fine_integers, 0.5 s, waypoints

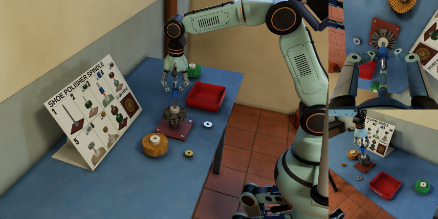R 481 74 203, 0 0 -100, 99 -13 0, 25, tips 0 -20 147, 18 10 146, -17 10 146. Camera 56 994 815, 37 -73 -58, -89 -46 0
48144,7438,20327,-23591,-20740,5,2459,0,-2013,14672,1806,1041,14595,-1728,988,14604

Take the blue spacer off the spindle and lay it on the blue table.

47889,7560,27468,-23596,-20737,0,1050,0,-829,14164,519,249,13998,-533,292,14001
